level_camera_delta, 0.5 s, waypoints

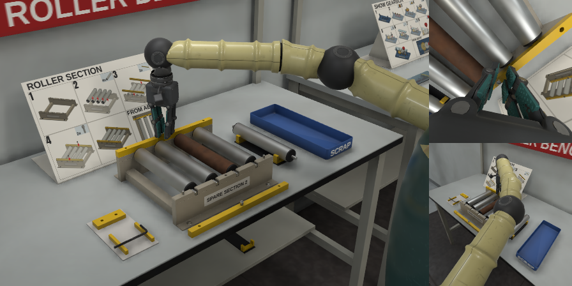R -150 665 1333, 0 100 -1, -94 0 34, 18. Camera 783, 0 47 88, 100 1 0

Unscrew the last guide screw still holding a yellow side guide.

R491500510500622500500
